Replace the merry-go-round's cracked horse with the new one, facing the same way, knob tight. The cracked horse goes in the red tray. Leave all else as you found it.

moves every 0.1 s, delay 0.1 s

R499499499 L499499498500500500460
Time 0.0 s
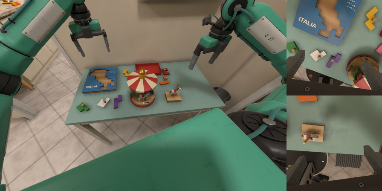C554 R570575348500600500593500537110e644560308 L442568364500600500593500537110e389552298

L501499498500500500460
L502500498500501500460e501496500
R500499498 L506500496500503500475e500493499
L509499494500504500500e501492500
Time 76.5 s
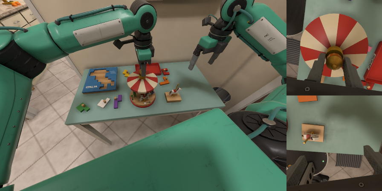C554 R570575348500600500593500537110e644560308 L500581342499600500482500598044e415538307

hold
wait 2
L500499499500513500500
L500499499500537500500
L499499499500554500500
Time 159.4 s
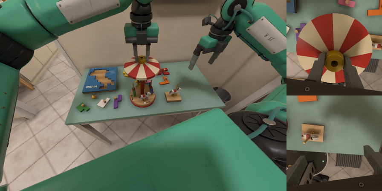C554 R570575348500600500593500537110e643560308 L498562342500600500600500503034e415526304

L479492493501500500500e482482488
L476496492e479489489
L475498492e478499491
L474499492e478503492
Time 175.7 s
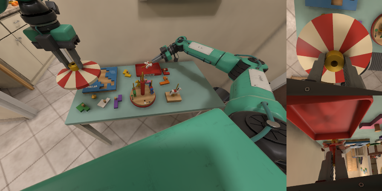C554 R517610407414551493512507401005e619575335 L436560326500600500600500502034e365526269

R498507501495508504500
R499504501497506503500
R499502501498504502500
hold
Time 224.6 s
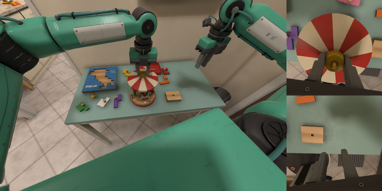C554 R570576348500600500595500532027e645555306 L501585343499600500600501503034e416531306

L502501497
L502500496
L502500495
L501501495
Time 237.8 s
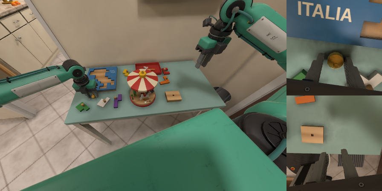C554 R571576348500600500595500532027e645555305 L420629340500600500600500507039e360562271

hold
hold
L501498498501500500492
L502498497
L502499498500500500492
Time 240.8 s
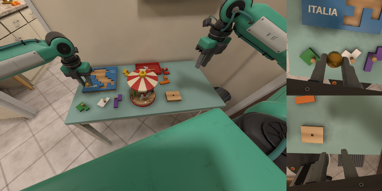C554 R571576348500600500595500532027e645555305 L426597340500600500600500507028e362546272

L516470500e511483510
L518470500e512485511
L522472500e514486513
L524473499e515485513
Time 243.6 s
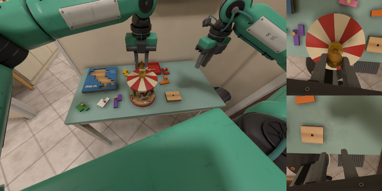C554 R570576348500600500595500532027e645555306 L499572342500600500600500502028e415526304

L500504499
L499502498
hold
hold
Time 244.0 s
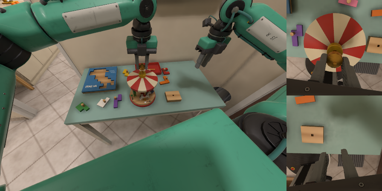C554 R570576348500600500595500532027e645555306 L499574342500600500600500502028e415527304

hold
L500499499
hold
L500501498
L500502498
L500502499
L500503499
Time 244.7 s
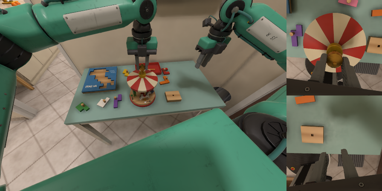C554 R570576348500600500595500532027e645555306 L500575342500600500600500502028e415528304

L500503498
L500502498
L499502499
L499502499
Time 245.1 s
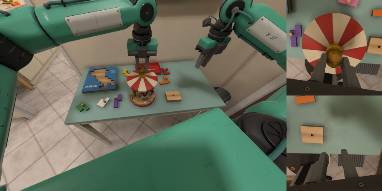C554 R570576348500600500595500532027e645555306 L500577342500600500600500502028e415529304

hold
L499501498
L499502498
L499499499
hold
L500499498
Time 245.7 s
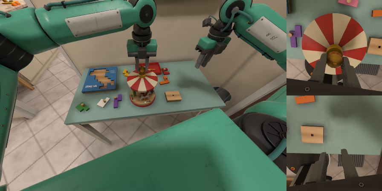C554 R570576348500600500595500532027e645555306 L499577343500600500600500502028e415529304

L500499498
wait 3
L499500498
hold
L499501498
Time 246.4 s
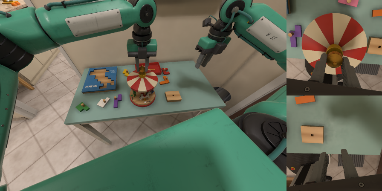C554 R570576348500600500595500532027e645555306 L500577342500600500600500502028e415529304

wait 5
L498501499
L499501499
L500500500
L500501499
hold
L501501498
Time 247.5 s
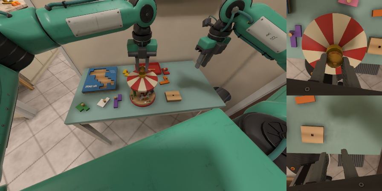C554 R570576348500600500595500532027e645555306 L500577343500600500600500502028e415529305

L501501497
L500500496
hold
L498501497
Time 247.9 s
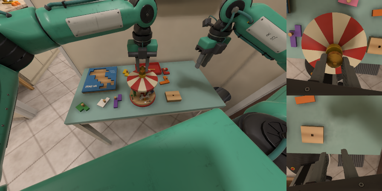C554 R570576348500600500595500532027e645555306 L500577342499600500600501502028e415529304

L499500498
L500500499
hold
L500500499
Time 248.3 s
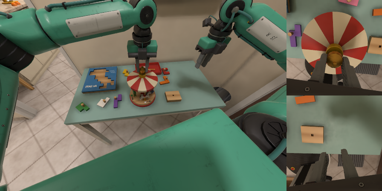C554 R570576348500600500595500532027e645555306 L500578342500600500600500502028e415529305

L499501499
hold
L499501499
L500501499
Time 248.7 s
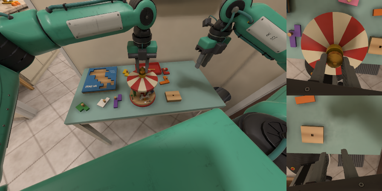C554 R570576348500600500595500532027e645555306 L500578342500600500600500502028e415530305

L500501499
L500502499
hold
hold
L499502499
L499501498
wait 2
L499499499
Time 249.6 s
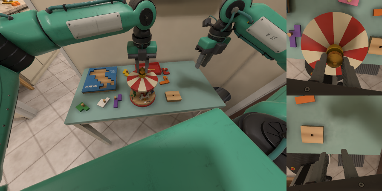C554 R570576348500600500595500532027e645555306 L500579342500600500600500502028e414530305

hold
hold
hold
hold
L499499499500500500505
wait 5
L499499499500502500500
L499499499500508500500
L499499498500514500500
L499499498500516500500
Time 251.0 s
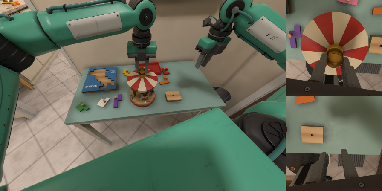C554 R570576348500600500595500532027e645555306 L499579342500600500600500494028e414531305

L500499499500516500500
L500499499500515500500
L500499499500515500500
L499499499500516500500
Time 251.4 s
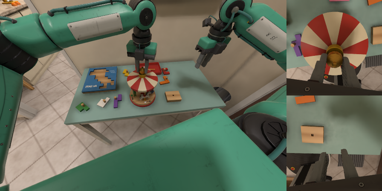C554 R570576348500600500595500532027e645555306 L499579342500600500596500472028e414533305

L499499498500516500500
L500499498501515500500
L499499499500515500500
L499499499500516500500
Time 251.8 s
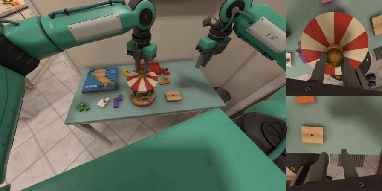C554 R570576348500600500595500532027e645555305 L499579342500600500587500450028e414534306

L499499499500516500500
L499499499500515500500
L499499499500515500500
L499499499500516500500
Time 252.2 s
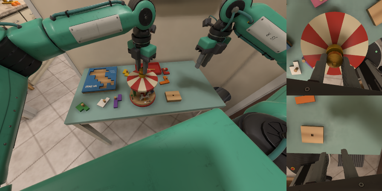C554 R570576348500600500595500532027e645555306 L499579342500600500573500431028e414536306

L499499499500516500500
L499499499500515500500
L499499499500513500500
hold
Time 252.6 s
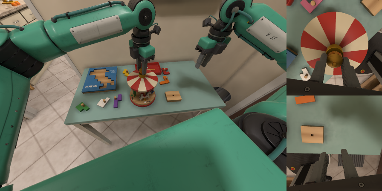C554 R570576348500600500595500532027e645555306 L499579342500600500555500417028e414537307

hold
L500499498500501500500
L499499499500513500500
L499499499500528500500
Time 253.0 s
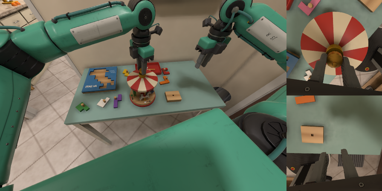C554 R570576348500600500595500532027e645555306 L499579342500600500550500413028e414538307

L499499499500536500500
L500499499500538500500
L500499499500538500500
L500498500500539500500
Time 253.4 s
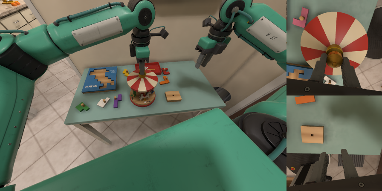C554 R570576348500600500595500532027e645555306 L499579343500600500499500400028e415541307

L500498500500539500500
L500498499500538500500
L500498499500538499500
L500498499500538499500
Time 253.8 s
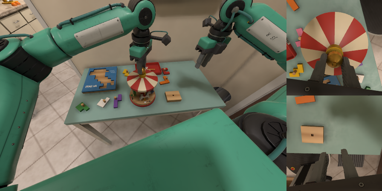C554 R570576348500600500595500532027e645555305 L499579343500600500445500416028e415544308

L500498499500538500500
L500498499500538500500
L500498499500539500500
L500498499500539500500
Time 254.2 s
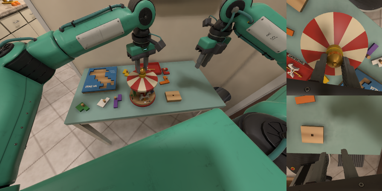C554 R570576348500600500595500532027e645555305 L499579343500600500408500460028e416546308

L500499499500538500500
L501499499500538500500
L501499499500538500500
L500499499500538500500
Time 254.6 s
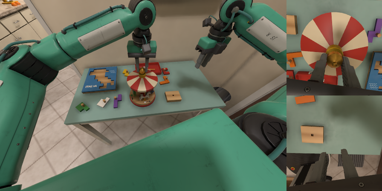C554 R570576348500600500595500532027e645555306 L500579344500600500401500516028e417548309

L500499498500538500500
L501499498500533500500
L501499498500518500500
hold
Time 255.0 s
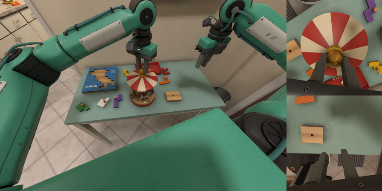C554 R570576348500600500595500532027e645555306 L500579343500600500421500561028e417549309

hold
L500499499500500500516
hold
hold
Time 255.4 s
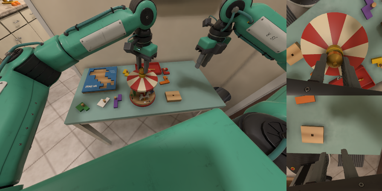C554 R570576348500600500595500532027e645555306 L500579344500600500422500562041e418549309

hold
hold
L498499498500491500500
L498499497500468500500
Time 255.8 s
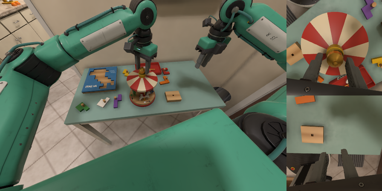C554 R570576348500600500595500532027e645555306 L500579343500600500419500558044e417549309

L499499497500448500500
L499499497500441500500
L500499497500440500500
L500499498501439500500
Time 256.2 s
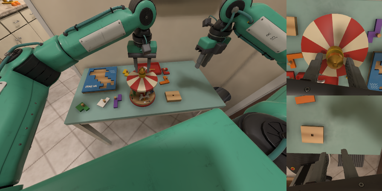C554 R570576348500600500595500532027e645555306 L500579343500600499402500480044e417549309

L500499498501440500500
L499499498500440500500
L499499499500440500500
L499499499500440500500
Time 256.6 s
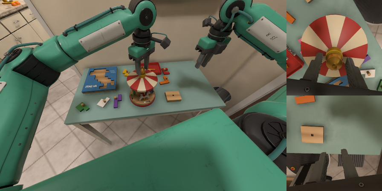C554 R570576348500600500595500532027e645555306 L500579343500600500454500411044e417549309

L499499498500440500500
L499499498500440500500
L499499499500440500500
L499499499500439500500
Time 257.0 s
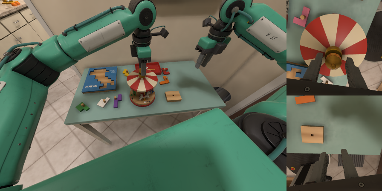C554 R570576348500600500595500532027e645555306 L500579343500600500541500409044e417549309

L499499499500449500500
L499499498500472499500
hold
L499499499500499500500
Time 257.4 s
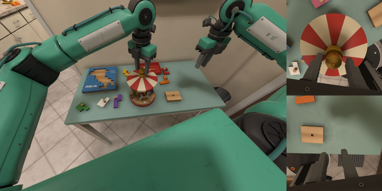C554 R570576348500600500595500532027e645555306 L500579343501600500578500438044e416549309

hold
hold
hold
L499499498500500500495
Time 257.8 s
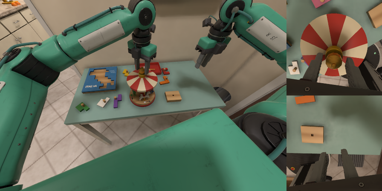C554 R570576348500600500595500532027e645555306 L499579343500600500578500438044e416549309

hold
L500499499500500500495
hold
L499500499501500500495
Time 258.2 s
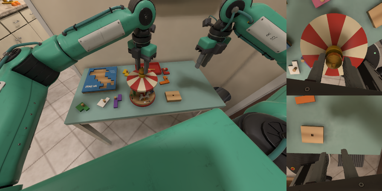C554 R570576348500600500595500532027e645555306 L500579343500600500578500438034e417549309

hold
L499499498500500500495
hold
L500499498500500500495
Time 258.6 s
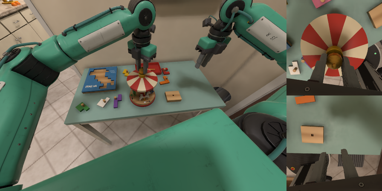C554 R570576348500600500595500532027e645555305 L499579343500600500578500438028e416549309

hold
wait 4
L500499499500507500500
L500499499500522500500
L500499499500534500500
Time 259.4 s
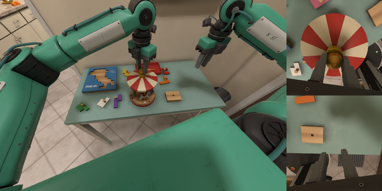C554 R570576348500600500595500532027e645555306 L499579343500600500569500427028e417549309

L500499499500539500500
L499499499500540500500
L499499499500540500500
L499499499500540500500
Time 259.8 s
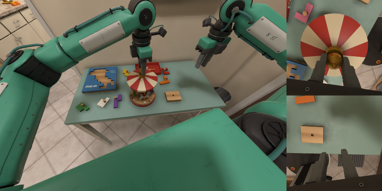C554 R570576348500600500595500532027e645555306 L499579343500600500517500401028e417551309

L500499499500540500500
L500499499500540500500
L499499498500540500500
L499499498500540500500
